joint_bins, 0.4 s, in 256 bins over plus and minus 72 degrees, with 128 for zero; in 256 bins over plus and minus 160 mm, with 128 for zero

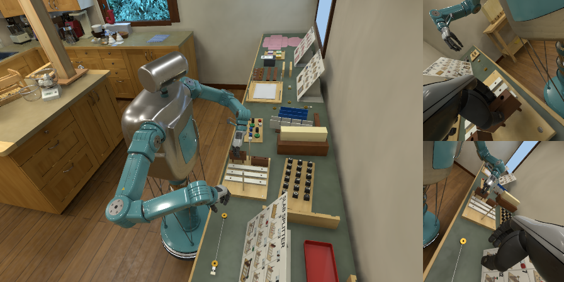R joints 9 75 7 113 105 -78 -43, 375 -359 1072, 0 0 -100, 42 91 0, 32, tips 15 23 125, 21 71 126, 4 70 125. L joints 51 41 -61 114 79 -67 -32, 369 79 955, 0 -1 -100, 3 100 -1, 14, tips 15 -29 124, 20 -59 125, 3 -58 125. Torso joints 372. Base. Camera 566 -921 1893, -25 73 -63, 96 25 -9

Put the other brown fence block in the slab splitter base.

128 128 128 128 128 128 128 87 128 128 128 128 128 128 128 128 128 129 127 127 126 130 126 124 0 128 128 128 128 128 128 128 128 128 128 128 128 128
